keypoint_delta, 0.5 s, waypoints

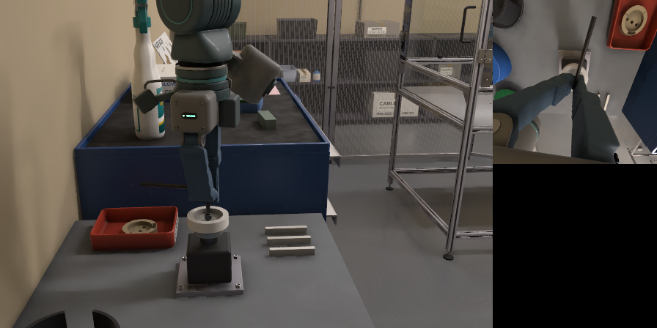R -56 265 613, 0 100 1, 17 0 98, 4. Camera 392, 0 34 94, 100 0 0

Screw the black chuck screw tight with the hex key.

R499497497519499510482499488
